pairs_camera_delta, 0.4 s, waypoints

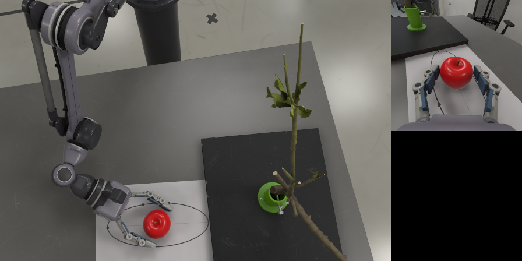R -84 214 948, 83 50 25, -40 84 -36, 77. Camera 998, 0 -30 -95

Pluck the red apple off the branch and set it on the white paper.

position x=+1 y=+0 z=-1 rotation rx=+0.1 ry=-0.2 rz=-0.3 grip=+18
